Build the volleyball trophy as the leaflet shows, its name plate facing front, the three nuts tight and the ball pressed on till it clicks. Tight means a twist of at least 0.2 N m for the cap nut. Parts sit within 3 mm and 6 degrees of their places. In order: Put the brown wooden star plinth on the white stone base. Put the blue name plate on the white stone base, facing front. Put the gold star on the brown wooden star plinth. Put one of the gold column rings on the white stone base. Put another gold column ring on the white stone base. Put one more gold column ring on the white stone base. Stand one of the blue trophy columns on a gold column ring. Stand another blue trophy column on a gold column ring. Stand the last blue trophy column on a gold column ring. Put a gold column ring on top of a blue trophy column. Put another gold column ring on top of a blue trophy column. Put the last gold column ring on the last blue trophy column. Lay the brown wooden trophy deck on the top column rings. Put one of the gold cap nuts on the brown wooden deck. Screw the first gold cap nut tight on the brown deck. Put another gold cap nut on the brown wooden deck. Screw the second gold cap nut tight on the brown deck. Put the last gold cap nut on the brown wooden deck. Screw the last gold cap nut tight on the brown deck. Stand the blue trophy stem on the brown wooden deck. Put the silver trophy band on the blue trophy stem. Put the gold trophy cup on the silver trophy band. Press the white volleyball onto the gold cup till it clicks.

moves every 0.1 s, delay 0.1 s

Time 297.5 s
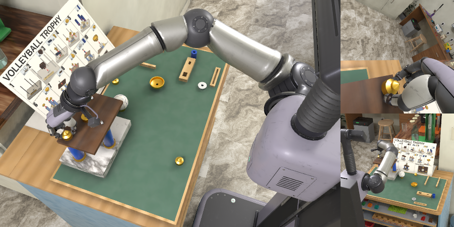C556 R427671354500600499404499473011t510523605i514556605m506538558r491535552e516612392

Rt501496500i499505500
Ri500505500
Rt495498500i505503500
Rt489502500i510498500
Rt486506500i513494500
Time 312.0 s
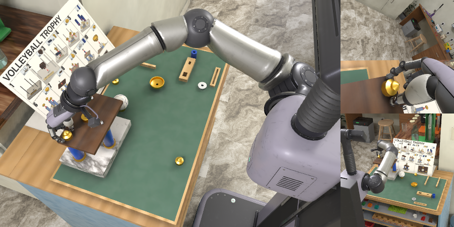C556 R427671354500600499404499473004t498528605i527553605m506538558r491535552e516612391

Rt511507499i494490497
Ri494490497
Rt511506499
Rt511507498i494490496
Rt511508497i493490495
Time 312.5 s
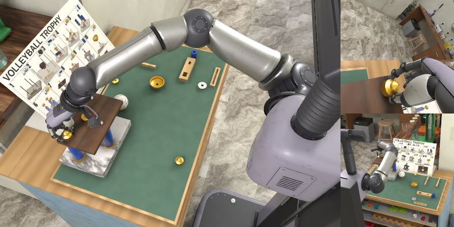C556 R427671354500600499404499473005t503528604i523554606m506538558r491535552e516612392

Rt511509497
Rt511510496i494489496
Rt510511496
Ri497488497
Rt504498500i498501500
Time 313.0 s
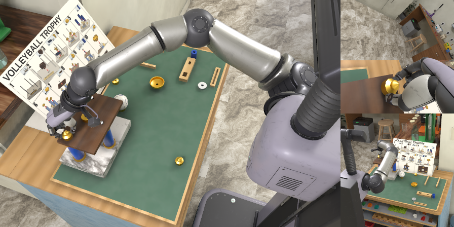C556 R427671355500600499404500473009t509525604i514556605m506538558r491535552e516612392

Rt502495500i499504500
Rt501494500i500505500
R501499498t497497500i504503500
Rt491501500i510499500
Rt487505500i513495500
